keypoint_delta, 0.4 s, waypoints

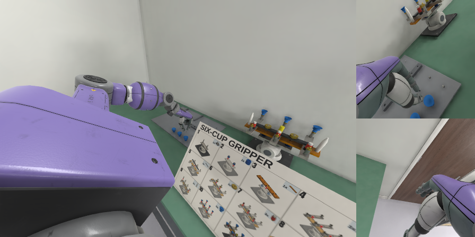R 461 41 -347, 0 100 0, 96 0 29, 96, tips 15 -12 123, 21 106 124, 4 106 125, -13 107 122. L 45 415 563, 3 100 1, -95 3 -32, 0, tips 15 -36 124, 16 -58 126, 6 -44 74, -10 -40 66. Base. Head 63 32. Camera 517, 0 52 85, 100 0 0

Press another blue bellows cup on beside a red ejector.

R500500500t500500500 L501526502500500500500500500t500500500i500500500m500500500r500500500 B500500500 E499500
